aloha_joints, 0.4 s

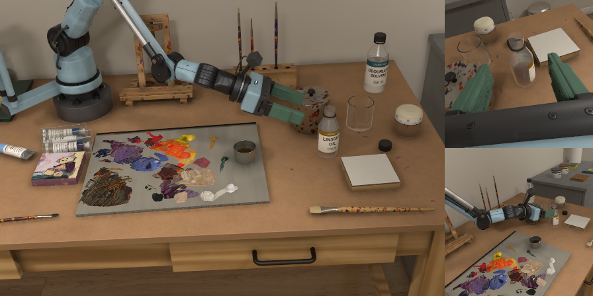R joints -12 42 142 48 32 127, 574 209 122, 75 56 -35, 60 -80 0, 73. Camera 1205 -619 753, -60 56 -58, 71 70 -6
[-0.210, 0.742, 2.474, 0.839, 0.557, 2.218, 0.78]

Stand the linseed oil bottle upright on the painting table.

[-0.198, 0.598, 2.380, 0.855, 0.566, 2.200, 1.00]
